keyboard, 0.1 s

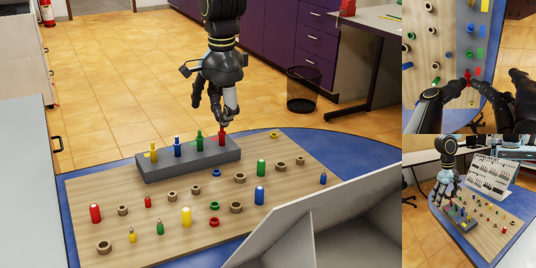R 36 438 865, -1 100 6, -38 -6 92, 4, tips 0 -16 175, 30 95 176, 0 12 177, -30 95 176. Camera 566, -2 49 87, 100 3 0

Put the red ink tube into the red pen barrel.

> f3 x4 ring 0 -1 0
